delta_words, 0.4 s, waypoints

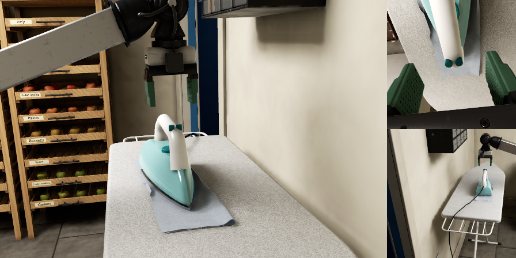R -48 123 784, 1 100 0, 96 -1 27, 75. Camera 1201, -1 23 97, 100 3 0

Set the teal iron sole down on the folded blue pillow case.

R right 4 up 4 near 13 tipaway 0
